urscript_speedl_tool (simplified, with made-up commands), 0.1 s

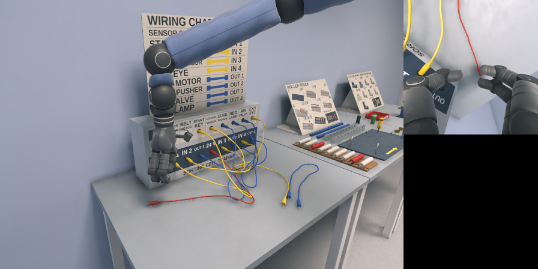R -118 401 679, -2 100 1, -21 1 -98, 31, tips 0 -27 159, 15 26 160, -15 26 160. Base. Camera 493, 0 36 93, 100 1 0

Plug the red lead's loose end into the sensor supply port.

speedl(in_tool([-0.092, 0.091, 0.084, 0.00, 0.03, -0.98]), a=5)
rq_move(202)
set_thumb([0.000, 0.000, 0.000])
set_index([0.000, 0.000, 0.000])
set_middle([0.000, 0.000, 0.000])
set_base([0.000, 0.000, 0.00])
